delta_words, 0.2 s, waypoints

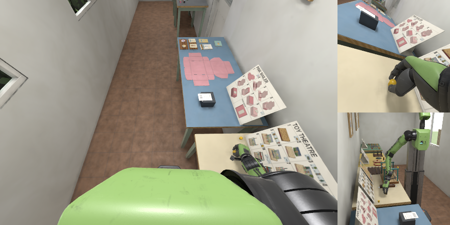R 458 809 163, 3 100 4, 49 -5 87, 13, tips 15 33 124, 25 60 125, 6 62 125, -10 42 56. Base. Camera 1655, 0 86 51, 100 0 0

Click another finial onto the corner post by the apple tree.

R left 1 up 8 tipaway 0 close 13t503526489i497486495m500487494r500500499 B500500500
